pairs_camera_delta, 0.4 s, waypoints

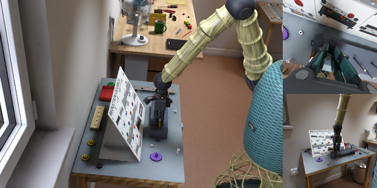R 86 132 1700, -6 83 56, 6 -55 83, 19. Camera 1123, 7 -83 -55

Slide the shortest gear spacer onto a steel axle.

position x=+0 y=-2 z=-1 grip=+9
